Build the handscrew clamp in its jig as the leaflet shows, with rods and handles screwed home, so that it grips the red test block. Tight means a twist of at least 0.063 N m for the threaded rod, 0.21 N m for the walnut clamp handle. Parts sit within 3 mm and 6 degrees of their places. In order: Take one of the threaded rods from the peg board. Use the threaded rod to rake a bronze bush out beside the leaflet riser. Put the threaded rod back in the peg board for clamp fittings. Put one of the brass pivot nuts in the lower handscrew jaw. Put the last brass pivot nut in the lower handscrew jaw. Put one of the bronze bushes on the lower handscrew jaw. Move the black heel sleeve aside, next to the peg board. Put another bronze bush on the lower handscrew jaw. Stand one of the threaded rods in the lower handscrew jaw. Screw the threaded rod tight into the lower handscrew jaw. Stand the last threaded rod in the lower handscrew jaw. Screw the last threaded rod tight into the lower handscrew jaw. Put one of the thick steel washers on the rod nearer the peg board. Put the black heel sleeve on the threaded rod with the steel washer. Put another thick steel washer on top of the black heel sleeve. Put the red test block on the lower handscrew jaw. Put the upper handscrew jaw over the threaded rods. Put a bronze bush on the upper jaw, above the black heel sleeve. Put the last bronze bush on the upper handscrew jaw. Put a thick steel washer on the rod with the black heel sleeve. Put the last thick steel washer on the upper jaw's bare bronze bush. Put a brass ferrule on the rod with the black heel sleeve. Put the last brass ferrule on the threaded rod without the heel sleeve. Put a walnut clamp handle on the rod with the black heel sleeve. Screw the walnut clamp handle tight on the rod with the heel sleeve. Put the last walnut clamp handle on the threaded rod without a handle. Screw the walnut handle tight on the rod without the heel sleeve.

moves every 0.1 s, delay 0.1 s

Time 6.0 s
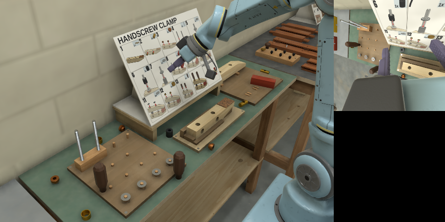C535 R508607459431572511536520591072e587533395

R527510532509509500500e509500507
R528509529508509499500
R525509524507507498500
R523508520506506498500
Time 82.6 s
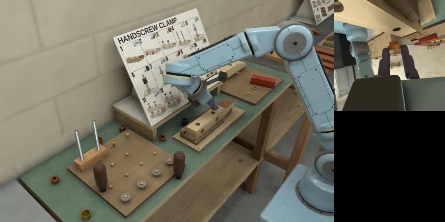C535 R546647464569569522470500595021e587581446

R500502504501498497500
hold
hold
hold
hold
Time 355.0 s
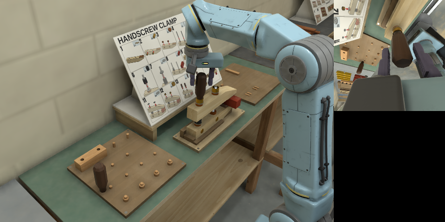C535 R525616450500600500599500511043e573566383

R504500493500452500500
R506499493500452500500
R507500494500451500500
R507500496500453501500
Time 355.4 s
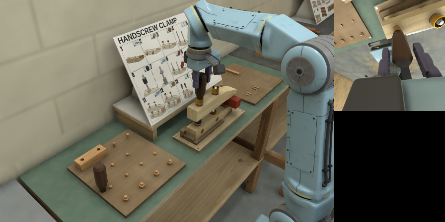C535 R527616447500600500566500575043e575566381

R508500498500453500500
R508500499500453500500
R508500500500454501500
R508500501500454501500
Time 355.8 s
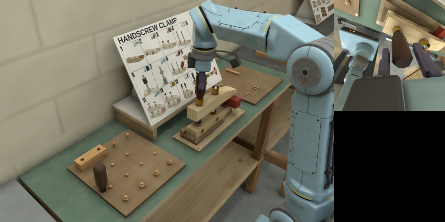C535 R530616446500600500500500600043e577565378

R508500502501455500500
R507500504500455500500
R506500506500454500500
R505500507500454500500
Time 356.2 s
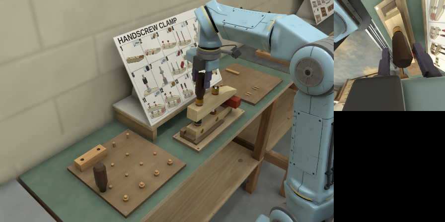C535 R534616447500600500436500577043e578565378

R503500507500457500495
R499500505500474500500
R496500503500491500460
R496500501500499500462
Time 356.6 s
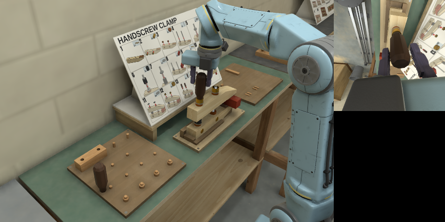C535 R534616450500600500407500536031e577565380

hold
hold
R500500500500503500500
R499500498500520500500
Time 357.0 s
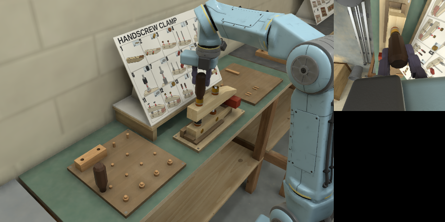C535 R533616450500600500407500537029e577565380

R498500496500539500500
R497500495500547500500
R496500496500546500500
R495500497500546500500
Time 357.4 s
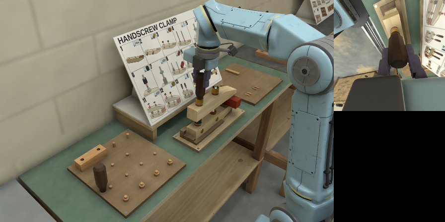C535 R532616448500600500442500581029e577565379

R495500497500546500500
R495500498500547500500
R494500499500547500500
R494500501499548500500
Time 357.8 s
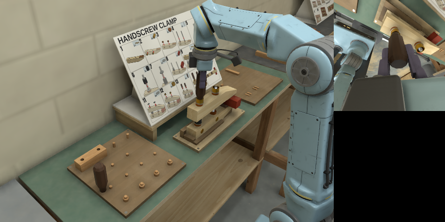C535 R530616447500600500508500600029e577565379

R494500501499547499500
R495500502500548500500
R495500503500549500500
R495500504499549499500
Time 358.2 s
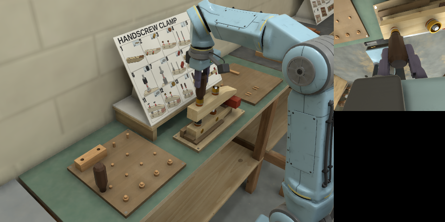C535 R528616448499600501572500569029e575565380

R496500505499549499500e498502508
R498500504500549500500
R499500505500549500500
R499500505499550500500
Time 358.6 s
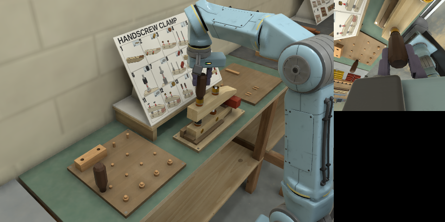C535 R527616451500600501600500501029e574566383

R500500505499550500500
R502500505499551500500
R503500504499551500500
R503500503500551500500
